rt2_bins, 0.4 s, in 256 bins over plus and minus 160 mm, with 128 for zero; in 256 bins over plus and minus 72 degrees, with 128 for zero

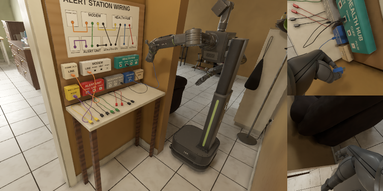R 208 -223 819, -3 94 -33, 70 -21 -68, 81, tips 13 -10 103, 18 89 104, 3 89 105, -11 90 102, -24 88 86. L 439 421 1111, 52 -78 -33, -16 -47 87, 2, tips 14 -28 104, 13 -49 106, 6 -38 52, -9 -36 47, -18 -35 43. Base. Camera -379 1409 1386, 59 -68 -44, -73 -68 7

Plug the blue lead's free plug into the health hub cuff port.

0 128 128 128 128 128 128 0 128 128 128 128 128 128 128 128 128 128 128 128 128 128 128 126 170 108 98 143 129 254 127 128 128 128 128 128 128 128 128 128 128 128 128 128 128 128 128 128
